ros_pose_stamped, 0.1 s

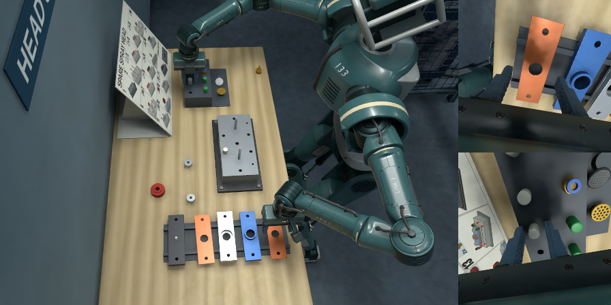R 564 -192 72, 0 0 -100, -99 -11 0, 32. L 263 383 57, 0 0 -100, 99 11 0, 66. Base. Camera 452 875 1179, -3 -56 -83, -100 -2 5
right_pose: {position: {x: 0.5645, y: -0.1919, z: 0.0720}, orientation: {x: -0.745, y: 0.667, z: -0.002, w: 0.001}}
right_gripper: {position: 0.0315}
left_pose: {position: {x: 0.2625, y: 0.3829, z: 0.0574}, orientation: {x: 0.668, y: 0.744, z: 0.000, w: 0.001}}
left_gripper: {position: 0.0665}
base: {forward: 0.0000, left: 0.0000, turn_left: 0.000}

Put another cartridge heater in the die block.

right_pose: {position: {x: 0.5646, y: -0.1920, z: 0.0720}, orientation: {x: -0.745, y: 0.668, z: -0.002, w: 0.001}}
right_gripper: {position: 0.0022}
